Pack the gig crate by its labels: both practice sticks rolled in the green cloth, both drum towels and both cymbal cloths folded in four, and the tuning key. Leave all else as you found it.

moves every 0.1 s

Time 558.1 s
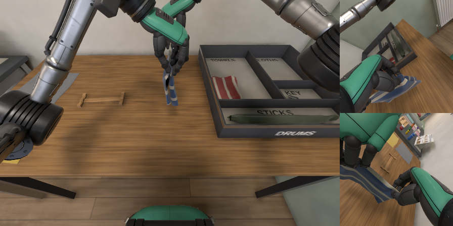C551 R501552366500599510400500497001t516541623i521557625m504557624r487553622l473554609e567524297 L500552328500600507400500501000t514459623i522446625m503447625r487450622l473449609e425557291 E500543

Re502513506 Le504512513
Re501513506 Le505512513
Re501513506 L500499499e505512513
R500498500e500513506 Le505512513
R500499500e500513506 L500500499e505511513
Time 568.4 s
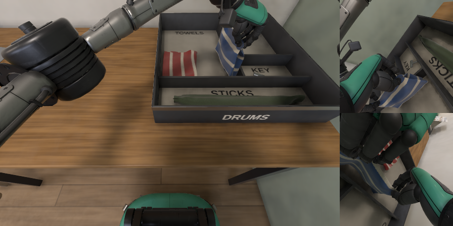C556 R556559389514589543402517496001t516541623i521557625m504557625r487551621l473554609e577525292 L556559353519594529402518506000t514459623i522446625m503447625r487451622l473449609e457534295 E500543

hold
hold
hold
hold
hold
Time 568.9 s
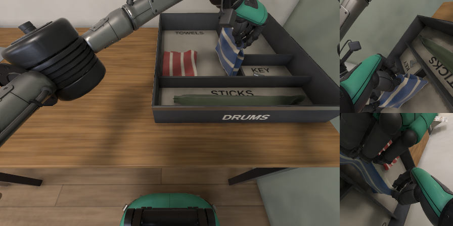C556 R556559389514589543402517496001t516541623i521557625m504557625r487551621l473554609e577525292 L556559353519594529402518506000t514459623i522446625m503447625r487451622l473449609e457534295 E500543

hold
hold
hold
hold
hold
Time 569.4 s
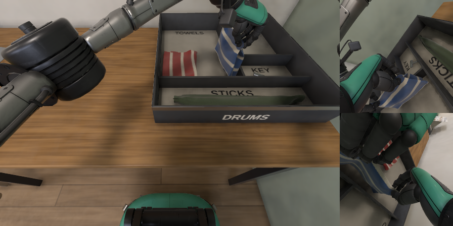C556 R556559389514589543402517496001t516541623i521557625m504557625r487551621l473554609e577525292 L556559353519594529402518506000t514459623i522446625m503447625r487451622l473449609e457534295 E500543

hold
hold
hold
hold
hold
R498502500500501499500 L498502500500500499500
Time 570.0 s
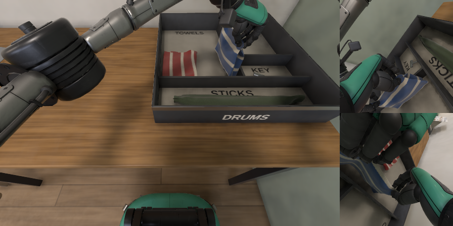C556 R556559389514589543402518496001t516541623i521557625m504557625r487551621l473554609e577525292 L556559353519594529402518506000t514459623i522446625m503447625r487451622l473449609e457534295 E500543

R496505500501502497500 L496504500500500497500e490503502
R494507501501502496500 L494506500500501496500
R494506501 L492506500500501496500
R492505501500501498500i499488496 L492506499500501497500
R491505500500501497500 L491505499500501497500
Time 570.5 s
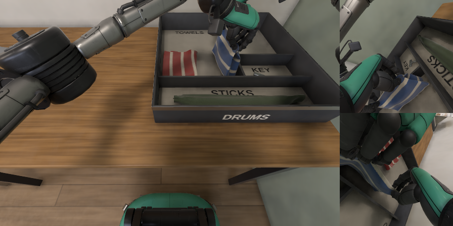C556 R553562390520588543403522498001t516540623i522557625m504557625r487551621l473554609e578526291 L553562353525593529403524507000t514459623i522446625m503447625r487451622l473449609e452537295 E500543

R490504500501501497500 L490504499
R489504500501501498500m500494498 L489505499500501498500
R489505500500501498500l500499500 L488506500500501498500
R487507499500501498500e497499501 L487507500500501497500
R484509500501502497500t501519492i499488495r500499500 L484509500500501497500r500501500
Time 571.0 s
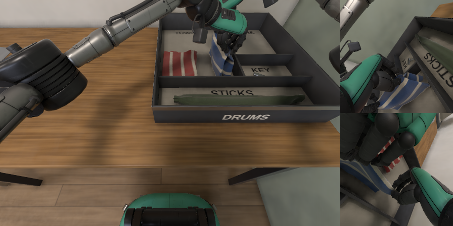C556 R547565390524587543404526500001t516540623i522556625m504556625r487551621l472553609e576527292 L547565353529591528404528509000t514459623i522446625m503447625r487451622l473449609e445541295 E500543

R482510500501502496500 L482510500500501496500
R480513500501502496500 L479513500499501495500
R480514500501502496500 L478514500499501495500
R481513500501502496500 L480515500500502496500
R483512499501501496500 L484513500500502496500
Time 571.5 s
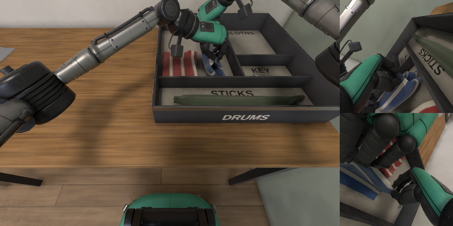C556 R538572390532584544406533504001t516540623i522556625m504556625r487551621l473553609e573529293 L538572353537589527407535511000t514459623i522446625m503447625r487451622l473449609e435550293 E500543

R485511498500501496500 L486512499500501496500
R486511498500501497500 L487512498500501497500
R486511499500502497500 L487511499500501497500e488508495
R488511500 L488511500
R488511500501501498500 L489511500500501498500
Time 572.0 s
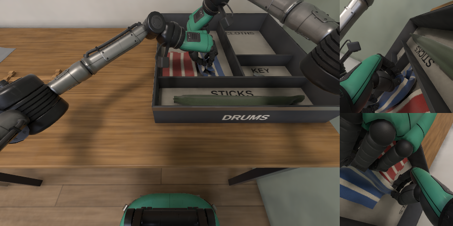C556 R531577390537582543408538506001t516540623i522556625m504556625r487551621l473553609e568531294 L531578353542587527409540512000t514459623i522445625m503447625r487452622l473449609e429555290 E500543

R489510500501501498500 L490510499500501498500
R489510499 L489509500500501498500
R489509498500500498500 L490509500500500498500
R491509499 L490509499
R492508500500501499500 L491509499500500499500
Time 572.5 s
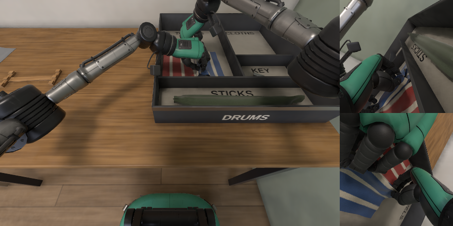C556 R526582389540581543409541507001t516540623i522556625m504556625r487551621l473553609e565532295 L526583353545585526411543513000t514459623i522445625m503447625r487452622l473449609e426560288 E500543

R495505500 L494506500
hold
hold
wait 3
Rt501519492i498489496 Lt503482493
Rt500512495i499493497m500497498r500503501l499503501 Lt503489495i498507497m501501498r500496500l499497500
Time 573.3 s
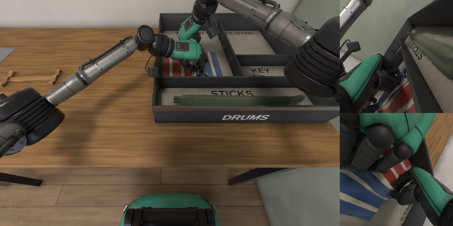C556 R525583389540581543409541508001t516540623i521556625m504556625r487551621l473553609e563533295 L526584353545585526411543513000t514459623i522445625m503447625r487452622l473449609e425561287 E500543

Rt499499499i499502499m500503499r500509501l499507501 Lt501502499i499498499m501494500r500492500l498490501
Rt499491501i500508500m500507500r500513500l501508500 Lt501511501i499492500m500490501r500489500l499489500
Rt499489501i500508500m500507500r500511500l501510500 Lt501512502i500490500m500490501r501492499l500489500
Ri500506501 Lt501510501m500495500r500491500l501493499
Rt500496500l500505500 Lt500503500i500497500
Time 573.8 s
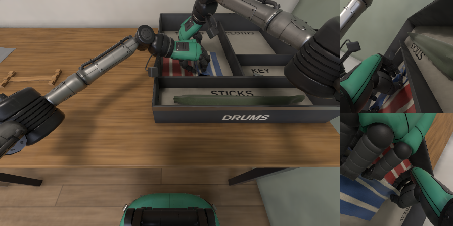C556 R525583389540581543409541508019t515530624i521564625m504564625r487565622l473565610e563533295 L526584353545585526411543513020t515470624i521436625m504436625r488439621l472435609e425561287 E500543

Rt500499500 Ll500498500
Li500501500r500499500
hold
hold
Rt500501500
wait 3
R497499500 L496498500
R494498501 L493497500
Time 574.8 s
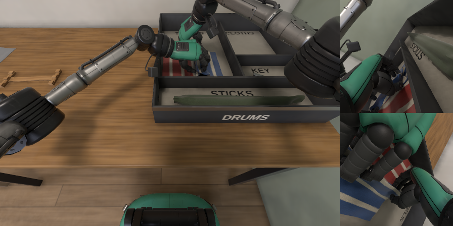C556 R525583389540581543409541508020t515530624i521565626m504565625r487565622l473567609e563533295 L525584353545585526411543513020t515471624i521436625m504436625r487435622l472433609e425561287 E500543

R491496500 L490496500
R490494500 L490495499500500501500
R490493499500499501500 L490494499
R489492499 L491492500500500502500
R489489499499499503500 L489488500499499503500
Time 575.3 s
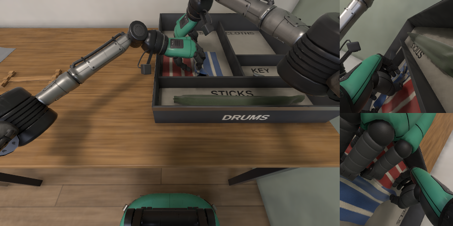C556 R521581389539581543409540507020t515530624i521565626m504565625r487565622l473567609e559532295 L521582353544586526410542513020t515471624i521436625m504436625r487435622l472433609e421559286 E500543

R488484499498499504500 L488483499499499505500
R488479499497499506500 L488479498498498506500
R488475500497500507500 L489476498497498508500e492476506
R489475499496500508500 L490474497496497509500
R491475497495500508500 L491473496496498509500
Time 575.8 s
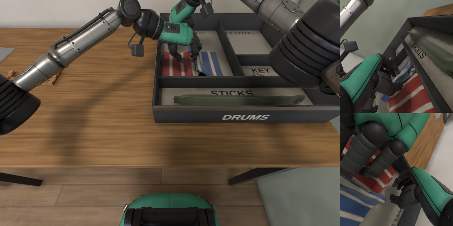C556 R514571389530587539405531505020t515530624i521565626m504565625r487565622l473567609e553527295 L514571352533591524406532508020t515471624i521436625m504436625r487435622l472433609e417550288 E500543

R492473494494500509500 L491473494496498509500
R491472492494501509500 L492473492496498510500
R492471491493502509500 L492471490496498510500
R492473490493502509500 L493471490496498510500
R495482493496501506500 L495480493497499507500
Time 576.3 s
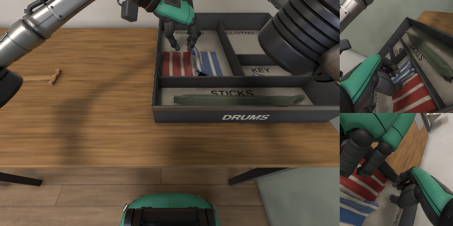C556 R509557385516594529401516504020t515530624i521565626m504565625r487565622l473567609e544520294 L509558348517597519401516503020t515471624i521436625m504436625r487435622l472433609e417538291 E500543

L498492497
hold
hold
hold
R513501500501499499500t500504500i500494500m500496500r500494500l500495500 L512502501500500498500t500496500i500504500m500504500r500505500l500505500
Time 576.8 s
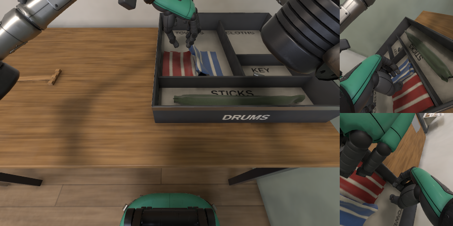C556 R509556384514595528401514504020t515530624i521565626m504565625r487565622l473567609e545519294 L509556347514598517401513503020t515471624i521436625m504436625r487435622l472433609e418536291 E500543

R526505500503498497500e543509504 L525505503500500496500
R536509501504498496500t500504500i500494500m500495500r500494499l500495500e551511502 L534508505500501496500t500496500i500504500m500504500r500505500l500505500e521503507
R534511500504498496500t500504500i500496500m500495500r500496499l500496500e543510499 L535510506500501496500t500497500i500504500m500505500r500504500l500504500e522502506
R531511501504498497500m500496500e533509497 L532511506500501496500t500497500i500504500e523504505
R529512501504498497500t500502499i500497499m500499500 L528513505500500496500t500497500
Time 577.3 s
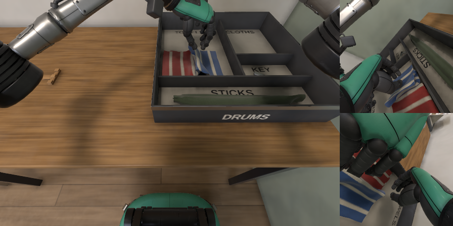C556 R523559385519592534402520502006t515536624i521557626m504557625r487557621l472559609e565524294 L523559350520597516402520504008t515465624i521442625m504443625r487442622l472440609e428538294 E500543

R528514502503498498500t501508497i500495498m500498499 L528515505501500497500t500496499i500502499
R527516503503498498500t500499500i500499500m499500500 L528516505501500497500t500500501i500501500
R527519504503499498500t500504499i500498499m500498499 L528519504500501497500t500498500i500501500m500501500
R527522504503499498500t501510497i500495498m500497499 L527522505500500497500t501491497i499505499m500503499
R526526503502499498500t502516494i499492497m501496498 L526526505501500498500t500499500i500499500m500499500
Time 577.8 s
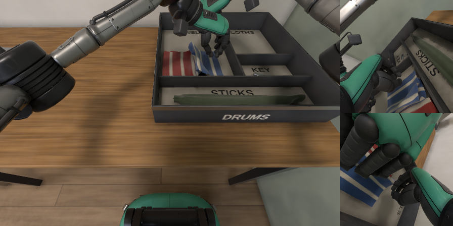C556 R537568387522589540403523500000t516542622i521553624m504555624r487557621l472559609e575529292 L537568352525595516403525504000t515460623i521446625m504445625r487443622l472441609e440543295 E500543

R525530503502499498500t501511496i499494498 L525528505501500498500t500503501
R520530502t501507497i499495498m500499500 L520528504m500498501
R514527501501499499500t500493503i501503501m500503502 L515527503
R508522500 L507524502501500499500
R503519499 L502521500
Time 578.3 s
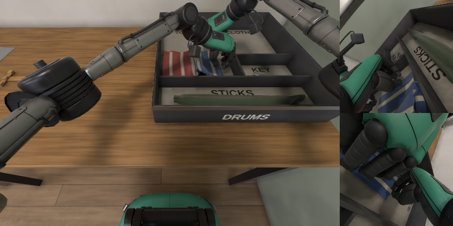C556 R546582388523588542403525499000t515540624i521555625m504555625r487557621l472559609e579536291 L547582354527595517404526505004t515463624i521443625m504443626r487443622l472441609e450548293 E500543

R500516499i500501500 L499517500e500506498
R499512500 L500514500e501503498
R499509500 L500511500
R499508499 L501510499
R500506499 L500507499
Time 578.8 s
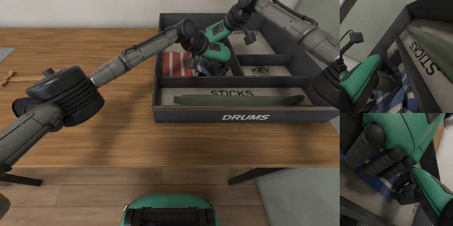C556 R546589388523588542403525499003t515538624i521556625m504556625r487557621l472559609e579539291 L547590355527595517404527505005t515463624i521443625m504443626r487443622l472441609e450551293 E500543

R500505499 L500505500
R500503499 L500503500
R500502500 L500503500
R501502500
hold
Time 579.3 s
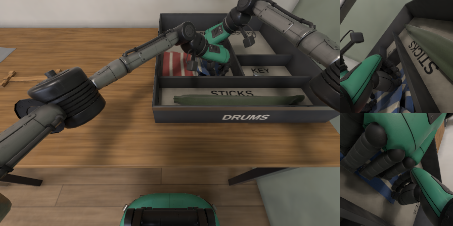C556 R546590388523588542403525499003t515538624i521555625m504556625r487557621l472559609e579540291 L547591355528595517404527505003t515462624i521443625m504443626r487443622l472441609e451552293 E500543

Lt500502501
hold
Ri500502501
L501503500t500503501
R504501501500500499500 L503503500499500498500
R506501501500501498500 L506503501
R508501500500501498500 L507503501500501497500
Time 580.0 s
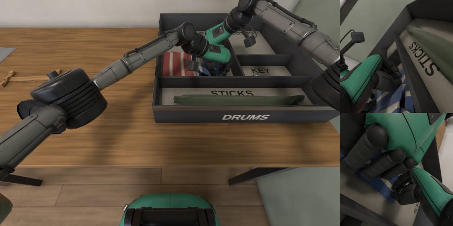C556 R548590388524587542404527500003t515538624i521556625m504556625r487557621l472559609e579540291 L548591355529594517404529505004t514462624i521443625m504443626r487443622l472441609e452553292 E500543

R508501500501501498500 L507503501500501497500t501503501
R508501501501501498500 L507503500500501497500
R508501501500501498500 L508503500500500497500e504499500
R507501501500501498500i501502501 L507503500500500497500t502503500e503498501
R507500501500501498500 L506502501500500497500e503498500
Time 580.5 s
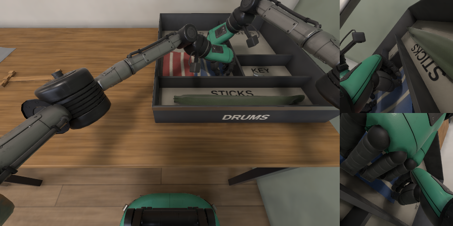C556 R551590388528586542404530502003t515538624i521556626m504556625r487557621l472559609e581539290 L551591355534592517406534506004t514462624i521443625m504443626r487443622l472441609e454552292 E500543

R507500500500501497500 L507502500500501497500e505499500
R508501500 L507502500500501497500e506499500
R508501500500501498500i500501500 L507501500500501497500e505499500
R508501501500501498500 L507501500500501497500e505499500
R508501501500501498500i500501500e504496499 L507501500500500497500
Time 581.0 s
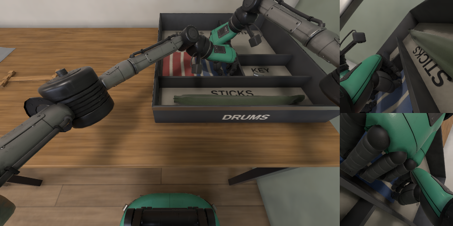C556 R554590388531585542406533503003t515538624i521556626m504556625r487557621l472559609e582539290 L555590355539591516408538507005t515463624i521443625m504443626r487443622l472441609e456551292 E500543

R507500500500501498500i500501500e503495499 L506501500t501502501
hold
hold
L500502500
Lt501501501
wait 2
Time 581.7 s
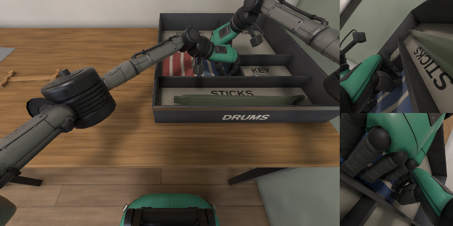C556 R556590388533585542406534504003t515538624i521557625m504556625r487557621l472559609e583538289 L556590355540590517408540507005t515463625i521443625m504443626r487443622l472441609e457551292 E500543

R499495500t500494500i500506500m500505500r500505501l500505500 L500496501t501508500i500495500m500495499r500495500l500495500
R498489500t500489500i499513499m500511500r500510500l499510500 L499491501t500515500i500489500m500490500r500491500l499490500e497493503
R497483500t500488500i499516499m500512500r501510500l500511500 L497485501t500518499i500488500m500489500r500488500l499489500e494490504
R497480500i500508500r500508500l500508500 L494482500t499509499m500492500r500492500l500493500e490490504
R496477499500500501500i501501501 L491477498499500501500t499501499m500494500e486489505
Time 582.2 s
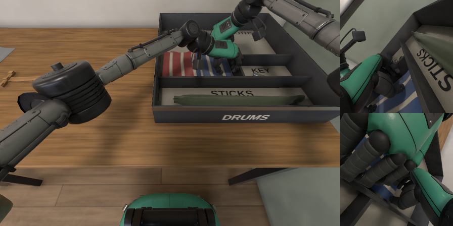C556 R555584388533585542406534504029t515526624i520571625m504568625r488568621l472571609e582535289 L555586355540590517408540507032t516479624i521431625m504432625r487431622l472429609e455548293 E500543

R496475498499500503500r500502500 L487475498499498503500t500497500m500498500l501499500e481486506
R496471497497501505500 L482471498499496505500e475480507
R494468497496501506500 L478468496499495507500e472474506
R493468495495502507500 L474469494499494508500e471472504
R493470494495503507500 L473470493498493508500e472472501
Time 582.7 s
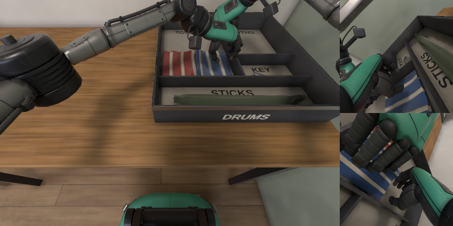C556 R552570386526589537404527504030t515525624i521569625m504569625r488570621l472572609e581529290 L545571353531594518405531500031t515476624i521430625m504430625r487430622l473428609e442537296 E500543

R493471493495504507500 L472472492497492507500e472473499
R493474492495505507500 L471474491497492506500e472475498
R494475489496508508500 L470475491496491505500e471475495
R493476486496510508500 L470475490496489504500
R492476483496511509500 L468477487495487504500
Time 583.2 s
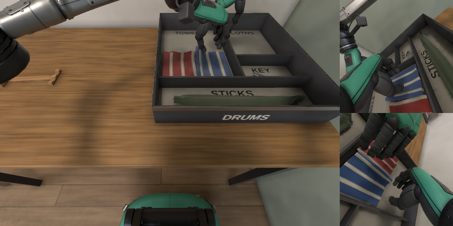C556 R548557381517594528402514513030t515525624i521569625m504569625r488570621l472572609e583525289 L530559349519597517404521483031t515476624i521430625m504430625r487430622l473428609e428525294 E500543

R491478480496512510500 L467479484494486504500
R492480479496514510500 L464480482493485504500
R492482480497515510500 L466480482494485503500e470478484
R494488487498510507500 L477487487496490502500
L491494494
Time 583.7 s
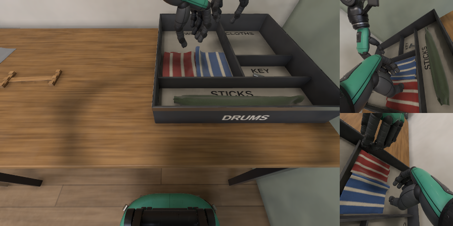C556 R544548372508598520406500534030t515525624i521569625m504569625r488570621l472572609e594526284 L514550342511599512410514459031t515476624i521430625m504430625r487430622l473428609e413515288 E500543

hold
hold
hold
hold
hold
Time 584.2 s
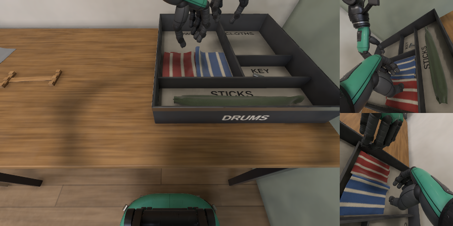C556 R544549372507598520406500534030t515525624i521569625m504569625r488570621l472572609e594526284 L513550342510599511410514459031t515476624i521430625m504430625r487430622l473428609e413515288 E500543

R500499499 L500499499
R500499499
hold
hold
R499507508502493497500t500505500i500495500m500495500r500495500l500495500 L510507506502507499500t500496500i500504500m500504500r500505500l500505500
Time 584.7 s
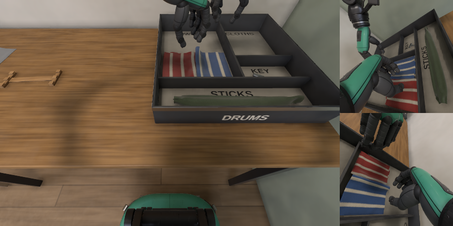C556 R544548372507598520406500534029t515525624i521569626m504569625r488570621l472572609e594526284 L514550342510599511410514460030t515476624i521430625m504430625r487430622l473429609e413515288 E500543

R497516516504486494500 L521516513503513499500
R496523521505483492500t500505500i500494500m500495500r500495500l500494500 L527523517503517498500t500496500i500504500m500504500r500505500l500505500
R497523520505484493500t500504500i500494500m500495500r500495500l500494500 L526522516503516498500t500497500i500504500m500504500r500505500l500505500
R498522517505486494500t500504500i500494500m500495500r500495500l501494500 L524521514504514498500t499497500i500504500m500504500r500505500l500505500
R499521514505488495500t500504500i500494500m500495500r500495500l501494500 L524520512504512498500t499497500i500504500m500504500r500505500l500505500
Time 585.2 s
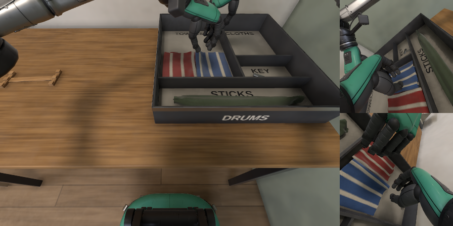C556 R542559381511595530401509508012t515532624i521559626m504560625r488561622l472562610e583527289 L526560349516598513403518485018t515470624i521438625m504437625r487439622l473438609e425525294 E500543

R500522512505490496500t500504500m500495500r500495500 L523522511503510499500t500497500i500504500m500504500r500505500l500504500
R500523510505492496500t500504500r500497500 L523524510502509499500t500496500i500504500m500505500
R501524509505494497500t500505499i499496499m500499500 L523525508502507500500t500496500i500504500m500504500e528512504
R500524508504496498500t500502500i499500500 L523525506502505500500t500496500i500503500m500503500
R502527506504497499500i500501500 L522525505502504500500t500499500i500501500m500501500
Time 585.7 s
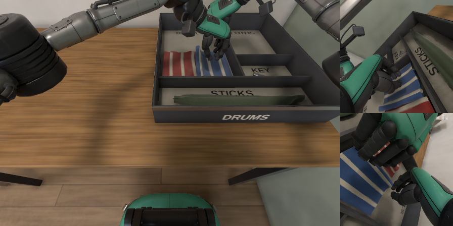C556 R543571386512592538401514497003t515538624i521555625m504557625r488557622l473559610e578532292 L538572353518597513402518499006t515464624i521443625m504443625r487443622l473441609e440532296 E500543

R502526505503497499500e501509499 L520525505501503499500t501493498i499504499m500502499
R502526503503498499500e502508499 L515524504501503500500t500499500i500501500m499500500
R502522502502499499500e500508499 L511524503t500494498i500503499m500502499
R501520501e500509499 L505520502t501489496i500506498m500503499
R500519500 L501519500t500501500i500499500m500499500
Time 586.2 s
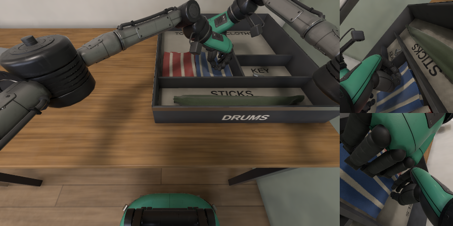C556 R544583388512590542401516495004t515537624i521556625m504557625r488557622l473559610e577536291 L544584355519597514402518503000t515457622i521447624m504446624r487443622l473441609e450539295 E500543

R500516500 L499516500t500499500i500501500m500500501
R500512500 L500512500t501494498i499504498m500501499
R501510500 L500510499m500502499
R500507500 L500508499t500505502i500497501m500498501
R500506500 L499507500
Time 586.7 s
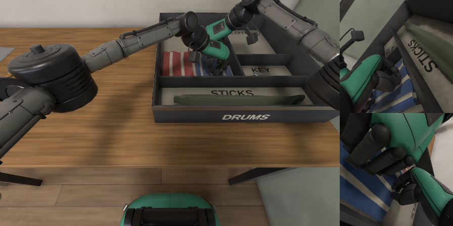C556 R544588388512590542401516495004t515537624i521556625m504557625r488557622l473559610e577539291 L544589355519597514402518503000t515459623i521445625m504445625r487443622l473441609e451542295 E500543

R499505500 L499505500
R500504499 L500504500
R500502499
L500501500
hold
L500501500t500501501
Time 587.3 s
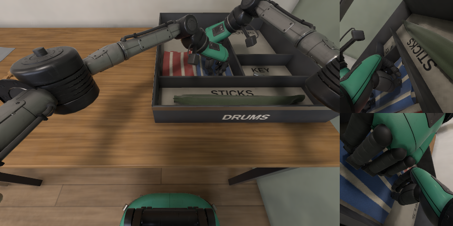C556 R544590388512590542401516495004t515537624i521556625m504557625r488557622l473559610e577540291 L544591355519597514402519503003t515462624i521444625m504444625r487443622l473441609e451543295 E500543

hold
Lt499502501
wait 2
R500501501
Lt500502500
hold
Lt500503500
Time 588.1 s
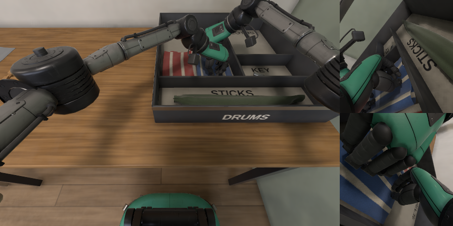C556 R544590388512590542401516495004t515537624i521556625m504557625r488557622l473559610e577540291 L544591355519597514402518503004t515462624i521444625m504444625r487443622l473441609e451543295 E500543

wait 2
R498500500 L498500500
R495500500 L496500500
R493500500 L494500500t499502501
R493500500 L494500500
R493500500 L493501500
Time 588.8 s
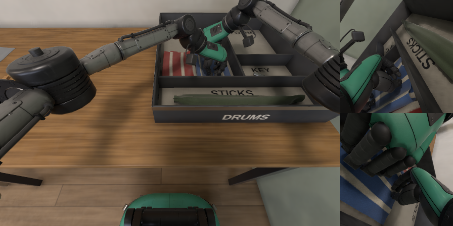C556 R542590388512590542401516495004t515537624i521556625m504557625r488557622l473559610e576540292 L542591355519597514402519503004t514463624i521444625m504444625r487443622l473441609e449543295 E500543

R493499500 L493501500
R493499500 L494501500t500503501
R493499500 L494500500t501503501
R493500500 L493500500
R493500500 L493500500e493497500
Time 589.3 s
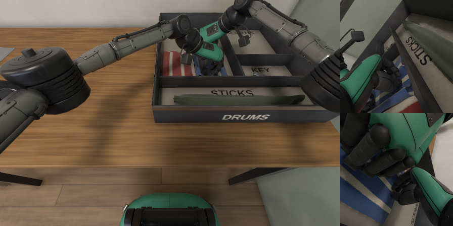C556 R538590388513590542401516495004t515537624i521556625m504557625r488557622l473559610e574540292 L539591355519597514402518502004t514462624i521444625m504444625r487443622l473441609e446544295 E500543

R493499499 L494500500
R493499499 L494500500t501504500
R493500499 L494500500
R494500500 L494500500
R496500500
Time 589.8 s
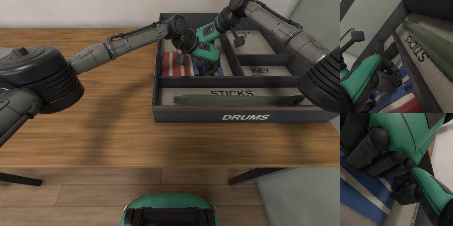C556 R535590388512590542401516495004t515537624i521556625m504557625r488557622l473559610e573540292 L536591355519597514402518503005t515464624i521444625m504444625r487443622l473441609e443543295 E500543

Lt500502501
Lt500498500i500501500m500501500r500504500l500505500
Lt501493498i500504499m500502499r500506500l500506500
Lt501489497i500506498m500504499l500506500
R501498500 L500497500t501494498i500504499m500503499r500503500
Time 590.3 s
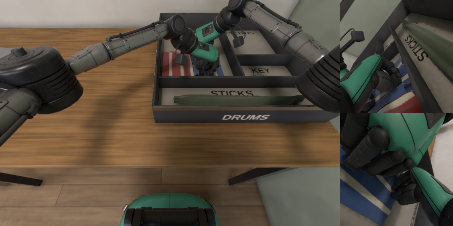C556 R534590388512590542401516495004t515537624i521556625m504557625r488557622l473559610e573540292 L536591355519597514402518503000t516458623i521447625m504446625r487449622l472447609e443543295 E500543

R501494500 L500492499t499504502i500497501m500498501r500495500l500495500
R501490500500499501500 L500488499500500501500r500494500l501495500
R500488500 L500488500500500502500l500495500
R500488500 L501488500500500502500m500499500
R500488500 L501489500500500502500
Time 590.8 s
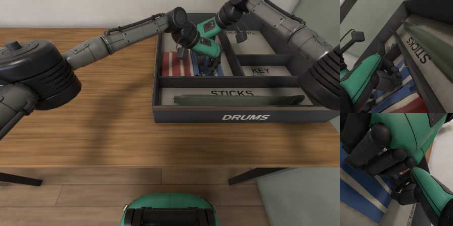C556 R535586388511590542401515494004t515537624i521556625m504557625r488557622l473559610e573539293 L536587355517598514401517502003t515462625i521444625m504444626r487443622l473442609e443541295 E500543

R500490500 L500491500
R500494500500500501500
L500498500
hold
L500499500
